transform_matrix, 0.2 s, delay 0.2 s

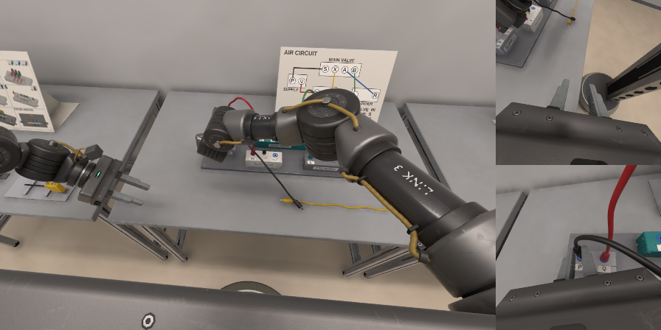R 639 164 96, 75 19 -63, 25 -97 0, 13. L 365 307 154, 0 -77 -64, -100 -1 0, 34. Base. Head 5 54. Camera 124 7 656, 58 5 -81, 8 -100 0
right matrix: 0.610 0.250 0.751 0.639 0.161 -0.968 0.192 0.164 0.776 0.004 -0.631 0.096; gripper: 0.013
left matrix: 0.008 -1.000 0.004 0.365 -0.636 -0.008 -0.772 0.307 0.772 0.004 -0.636 0.154; gripper: 0.034
base: 0.000 0.000 0.000
head: 0.081 0.949

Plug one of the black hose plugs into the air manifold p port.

right matrix: 0.608 0.253 0.752 0.640 0.161 -0.967 0.195 0.165 0.777 0.002 -0.629 0.080; gripper: 0.000
left matrix: 0.007 -1.000 0.003 0.364 -0.636 -0.007 -0.772 0.307 0.772 0.004 -0.636 0.154
